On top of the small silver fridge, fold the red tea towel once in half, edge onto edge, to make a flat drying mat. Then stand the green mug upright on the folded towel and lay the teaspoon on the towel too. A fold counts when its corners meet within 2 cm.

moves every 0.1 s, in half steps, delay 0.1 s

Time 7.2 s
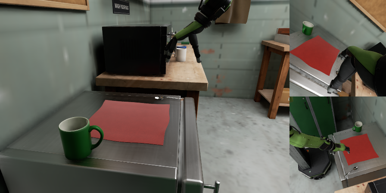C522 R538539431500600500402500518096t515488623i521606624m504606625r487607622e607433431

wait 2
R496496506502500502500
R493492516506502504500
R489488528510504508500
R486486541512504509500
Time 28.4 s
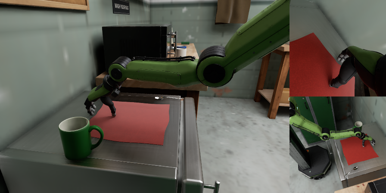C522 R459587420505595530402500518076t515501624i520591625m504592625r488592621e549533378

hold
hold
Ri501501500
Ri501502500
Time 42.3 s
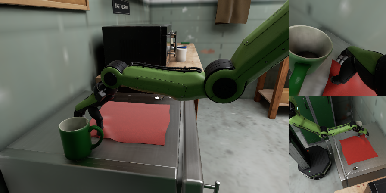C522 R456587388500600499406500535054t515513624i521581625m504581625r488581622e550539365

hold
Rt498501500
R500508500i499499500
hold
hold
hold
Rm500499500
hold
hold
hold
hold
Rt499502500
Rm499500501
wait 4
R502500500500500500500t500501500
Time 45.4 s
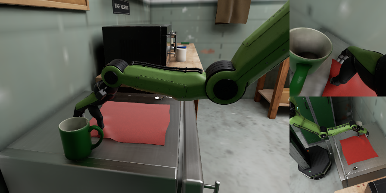C522 R456586388500600499406500535069t515505625i521589625m504589626r487589622e551540365

hold
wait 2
R500502500
R500504500
R500504500
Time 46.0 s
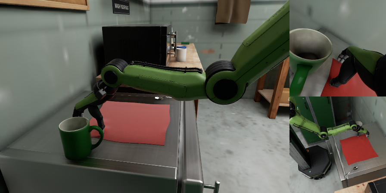C522 R456586387500600499406500535072t515503625i521590625m504590626r487591622e551540365

R500504500
R500506498
R500506498
R502506498
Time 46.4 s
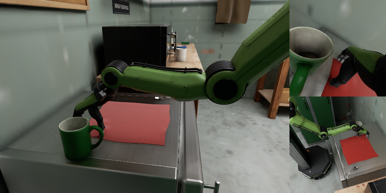C522 R456587387499600499406500535072t515503625i521590625m503590626r487591622e551540365

R502506500
R502508500500500498500m501500500
R500508500
R500500500500500500500
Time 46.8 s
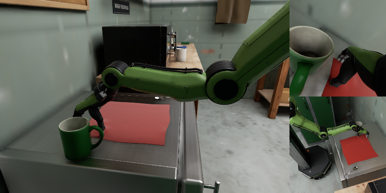C522 R456587387499600500406499535072t515503625i521590625m504590625r487591622e551540365

hold
hold
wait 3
R500502498500500498500
R500504498
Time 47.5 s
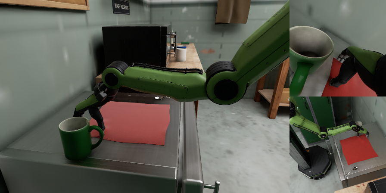C522 R456587387499600500406499535072t515503625i521590625m504590625r487591622e551540365

R500506500
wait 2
R500508498
Rm499500500
R502506498
hold
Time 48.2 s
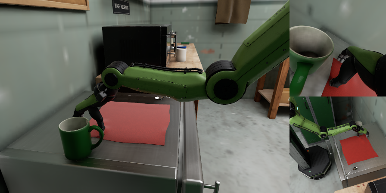C522 R456587387499600500406499535072t515503624i521590625m504590625r487591622e551540365

hold
Rt500504500i500495500m500495500r500495500
R506508498
R510508498t500504500i500495500r500495500
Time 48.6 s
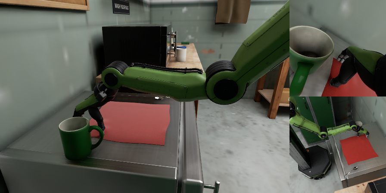C522 R456587387499600500406500535069t515504624i521588625m504588625r488588622e551540365

R512508497t500505500i500495500m500495501r500495500
R510508498t500504500i500495500m500495501r500495500
R510508496t500504500i500495500m500495500r500495500
R512508495t500504500i500495500m500495500r500495500
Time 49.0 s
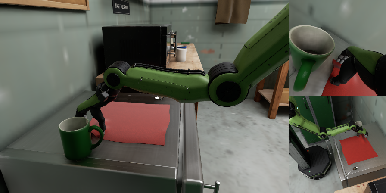C522 R457587387499600500406499535058t515510624i521581625m504583625r488582622e552541364

R512508495t500504500i500495500m500495500r500495500
R510508498t500504500i501495500m500495500r500495500
R508508498t500504500i501495500m500495500r500495500
R508508498t500504500i500495500m500495500r500495500
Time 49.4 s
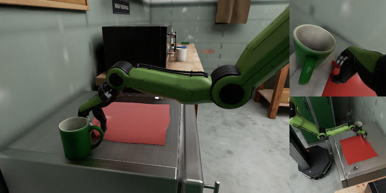C522 R459587386499600500406500535045t515516624i521576625m504578625r488576622e554542364

R508508498i500495500m500495500r500495500
R508508498t500504500i500495500m500495500r500495500
R508508498t500503500i500495500m500495500r500495500
Rt500503500i500495500m500495500r500495500
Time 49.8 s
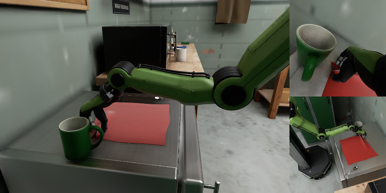C522 R460587386499600500406500535035t515521624i521569625m504572625r488569622e555543364

Rt500503500i500495500m500496500r500495500
Rt500503500i500495500m500496500r500495500
Rt500504500i500495500m500496500r500495500
R502508500t500504500i500495500m500496500r500495500
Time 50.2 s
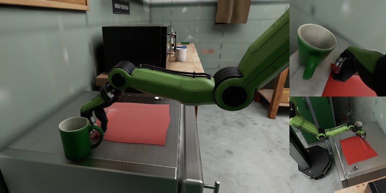C522 R461587385499600499406500535026t515524624i521563625m504567625r488563622e556544364

Rt500504500i500495500m500495500r500495500
Rt500504500i500495500m500495500r500495500
Rt500505500i500495500m500495500r500495500
Rt500505500i500495500m500495500r500495500
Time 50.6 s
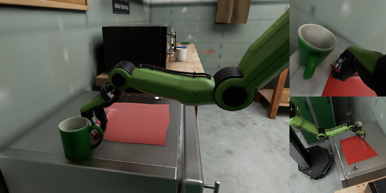C522 R461587385499600499406500535018t515527624i521557625m504561625r488557622e556544364

Rt500506500i500495500m500495500r500495500
Rt500506500i500494500m500495500r500495500
Rt500507500i500494499m500495500r500495500
Rt501507500i500494499m500495500r500495500
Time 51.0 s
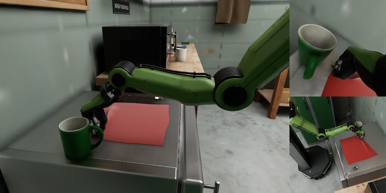C522 R461587385500600499406500535007t514531625i521551626m504555625r488550622e556544364

Rt501508500m500494500
Rt501503499m500494500
Rt501506499m500496499
Rt501512497i500496499
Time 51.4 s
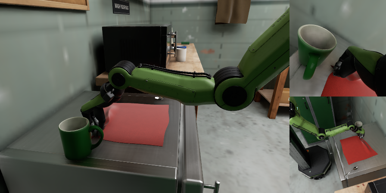C522 R461587385500600500406500535003t514531626i521548625m504551626r487547622e556543364

Rt501517496i499494498m501497498
Rt502518495i499493497
Rm501496498
hold
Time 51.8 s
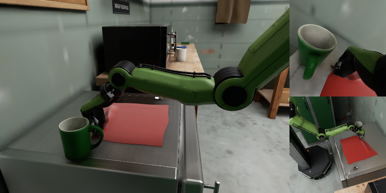C522 R461587385500600500406500535001t515533626i521547625m504551626r487547622e556543364

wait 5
R502508500t501519494i499492497m500495497
R502506500t502526491i498489495m500493496
R502500500t503528490i498487494
R504494498
R504488498t504526490
